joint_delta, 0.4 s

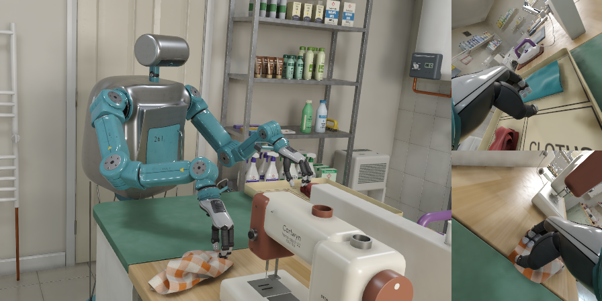R joints 56 35 -31 71 20 -77 46, 646 -404 879, 0 0 -100, 84 -55 0, 31, tips 15 24 124, 21 70 125, 4 70 125. L joints 50 7 -25 91 8 -77 19, 652 119 956, 25 -3 -97, -96 13 -25, 30, tips 15 -24 124, 21 -69 125, 4 -70 125. Torso joints 284. Base. Camera 1228 -1454 1417, -48 85 -21, 86 50 7

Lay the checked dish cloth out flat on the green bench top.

R496497499490497512501499t500500500i500500500m499500500 L501499500498500501500501t500500500i500500500m500500500 B500500500
